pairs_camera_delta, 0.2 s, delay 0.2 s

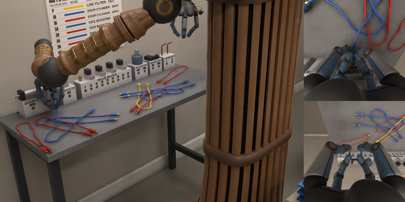R 171 -364 2057, -3 88 47, -100 -5 2, 33, tips 0 -26 178, 26 0 179, 0 26 179, -26 0 179. L -471 20 1812, 5 92 39, -5 39 -92, 0, tips 0 9 180, 14 -2 181, 4 -11 174, -11 0 175. Base. Camera 766, -4 -92 -40

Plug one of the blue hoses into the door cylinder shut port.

R: position x=+0 y=+0 z=+0 grip=+1 thumb thumb_x=+0 thumb_y=+0 thumb_z=+0 index index_x=+0 index_y=+0 index_z=+0 middle middle_x=+0 middle_y=+0 middle_z=+0 ring ring_x=+0 ring_y=+0 ring_z=+0 | L: position x=-5 y=-4 z=+5 rotation rx=+0.1 ry=+0.0 rz=+0.1 grip=-1 thumb thumb_x=+0 thumb_y=-18 thumb_z=-11 index index_x=-27 index_y=+2 index_z=-17 middle middle_x=-4 middle_y=+11 middle_z=-7 ring ring_x=+12 ring_y=+0 ring_z=-8 | base forward=+0 left=+0 turn_left=+0.0
